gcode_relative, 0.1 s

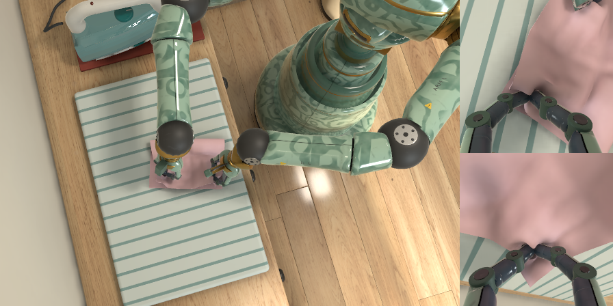R 561 -233 48, 34 -4 -94, 14 99 0, 0, tips 0 -7 96, 0 3 95. L 513 -146 49, 40 -30 -87, -59 -81 2, 0, tips 0 0 95, 0 -10 95. Camera 584 -70 970, -14 -7 -99, -49 87 0

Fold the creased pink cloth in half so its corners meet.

T1 G91 G1 X0.8 Y-1.8 Z-3.1
T2 G91 G1 X0.4 Y-2.0 Z-2.9
